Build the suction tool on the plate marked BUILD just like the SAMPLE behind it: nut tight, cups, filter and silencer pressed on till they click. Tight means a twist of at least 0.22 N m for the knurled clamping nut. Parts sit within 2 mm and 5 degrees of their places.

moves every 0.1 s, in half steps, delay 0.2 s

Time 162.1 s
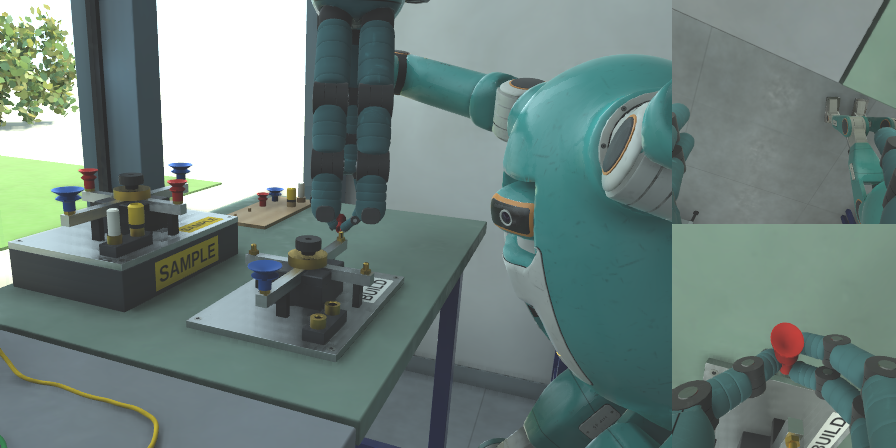C515 R505567495500599488600500499005t500491643i512515645m488510645e535501571 L503516340500600500505500600126t500575645i512426647m488426647e575471328

R501432498512492499500t500516490i500486494m500486494
R502434487518484500500
R502454483521484499500t500491507i500505505m500505505
R501478489512490499500t500492507i500504505m500504505
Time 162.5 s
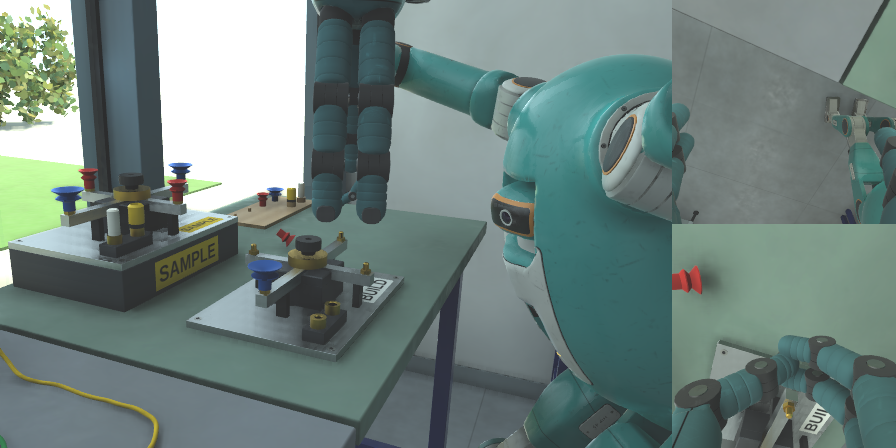C515 R505554495500600491600500502000t500501638i512504641m488502641e535496570 L503516340500600500505500600126t500575645i512426647m488426647e575471328

Rt500494506i500502504m500502504
Rt500497503i500498501
Rt500504498i500495498m500496498
Rt500517490i500486493m500486493
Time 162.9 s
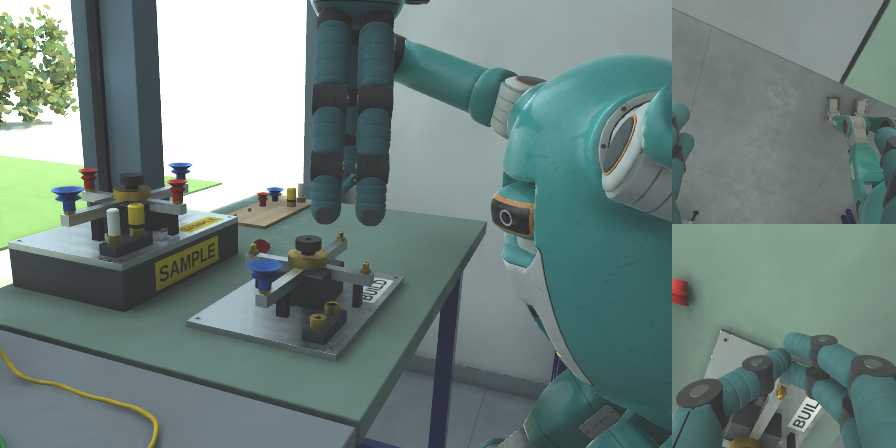C515 R505548493500600500600500510000t500495645i512508647m488505646e530493564 L503516340501600500505500600126t500575645i512426647m488426647e575471328

Rt500523486i500482491m500481490
Rt500518490i500486494m500485493
Rt500510495i500492497m500491496
Rt500502499i500499500m500497499
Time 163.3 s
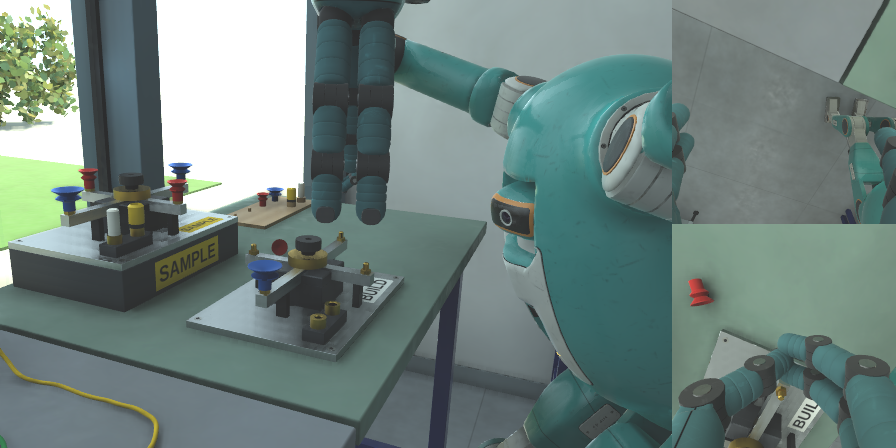C515 R505548493500600500600500510000t500499643i512503645m488502646e530493564 L503516340500600500505500600126t500575645i512426647m488426647e575471328

Rt500498500i500502500m500501500
Rt500498500i500502500
Ri500501500
hold
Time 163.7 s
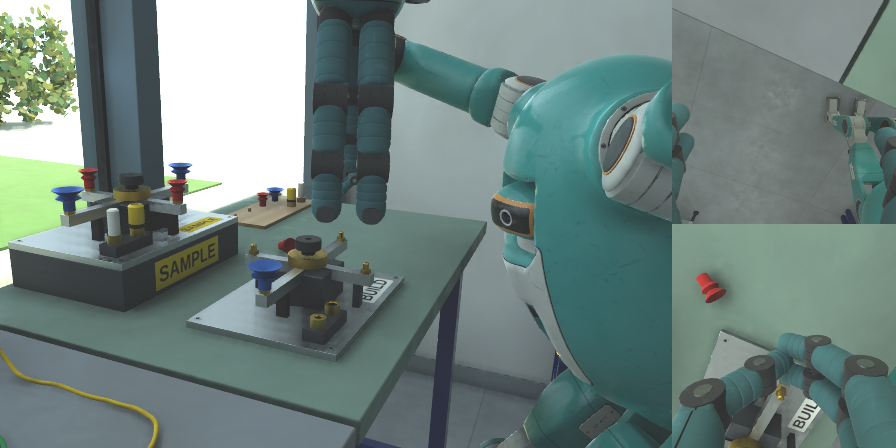C515 R505548493500600500600500510000t500497644i512504646m488503646e530493564 L503516340500600500505500600126t500575645i512426647m488426647e575471328

hold
Ri500499500
hold
hold
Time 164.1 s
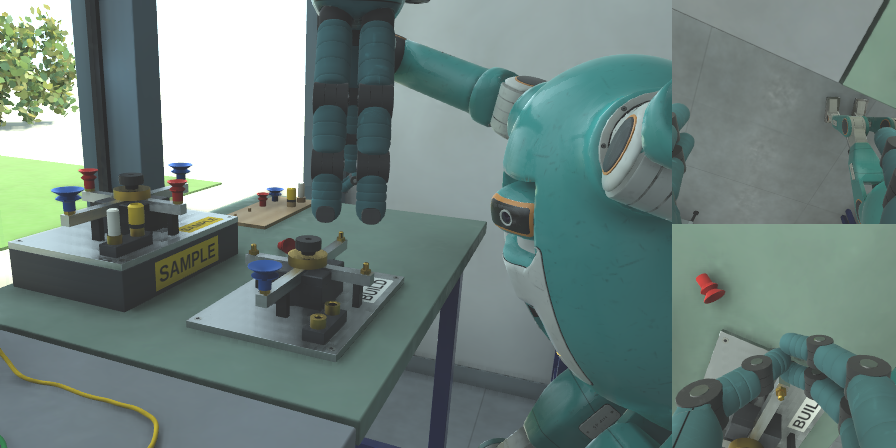C515 R505548493500600500600500510000t500496644i512505646m488504646e530493564 L503516340500600500505500600126t500575645i512426647m488426647e575471328

hold
hold
hold
hold
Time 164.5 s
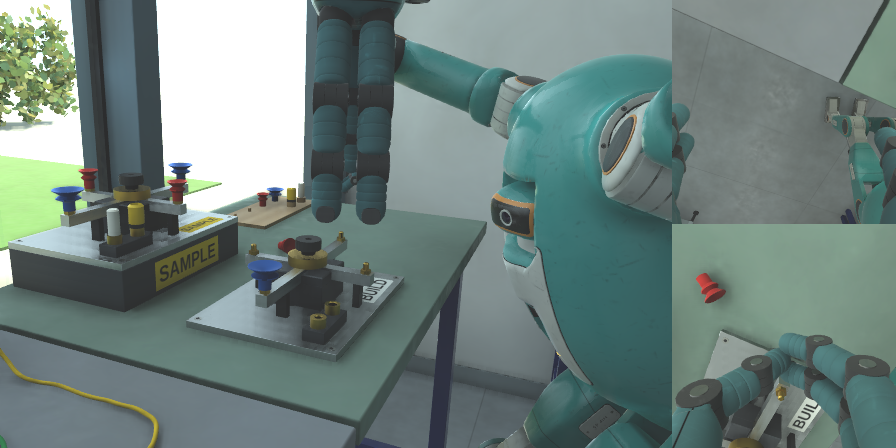C515 R505548493500600500600500510000t500496644i512505646m488504646e530493564 L503516340500600500505500600126t500575645i512426647m488426647e575471328

R490506502500522500500
R480510503497544501500t500492501i500507501m500508501
R478514504497552501500t500481501i500517501m500519501
R479514505497552501500t500476501i500519501m500520501
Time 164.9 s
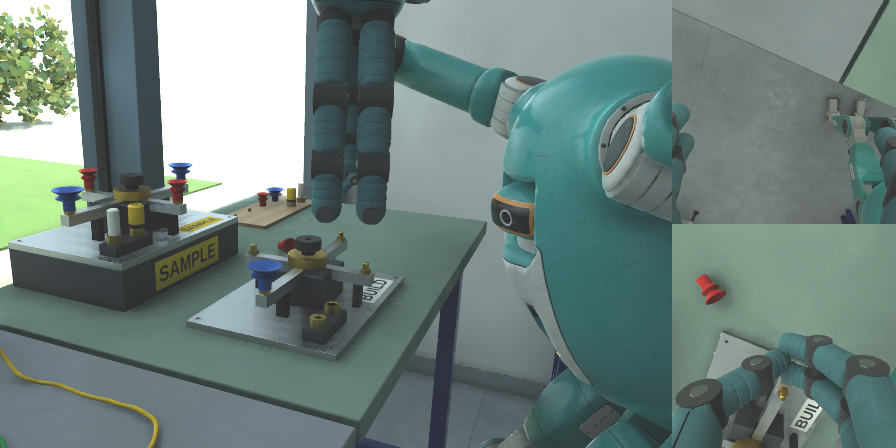C515 R504548494500600500600500504000t500496644i512505646m488504646e530493564 L503516340500600500505500600126t500575645i512426647m488426647e575471328

R480512503497552501500i500517500m500519500
R480510503496552503500m500511500e504496502
R483510503498552504500
R483510503498552504500m500502500
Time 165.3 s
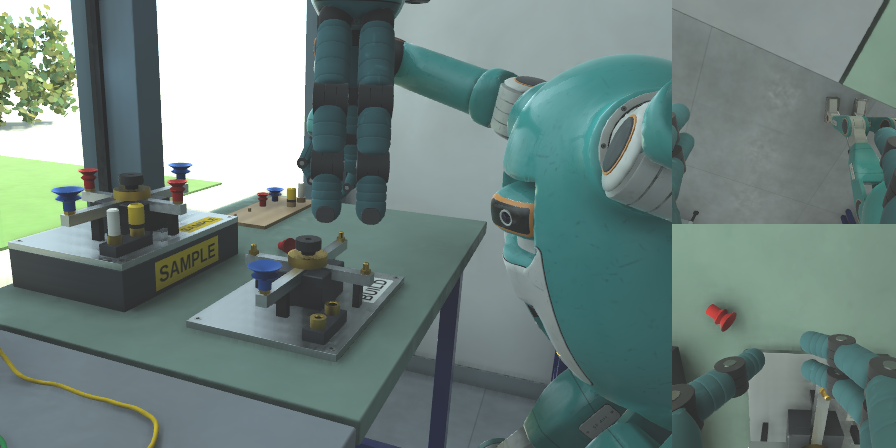C515 R500551494499600498594500466030t500475645i512522647m488522647e530494565 L503516340500600500505500600126t500575645i512426647m488426647e575471328

R483512503499552502500t500500501
R482512504499550502500m500499500
R482510504499550502500
R485510503498552504500
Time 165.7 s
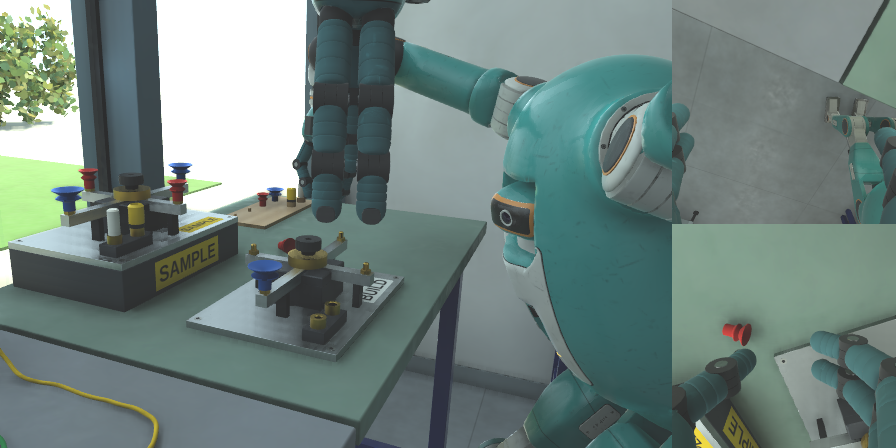C515 R496554495496600498574501432039t500471645i512527647m488528647e530494564 L503516340500600500505500600126t500575645i512426647m488426647e575471328

R486510502498552504500e496496494
R483510503501552503500e495494493
R481510502501552503500e493498492
R483512503501552503500e494502495
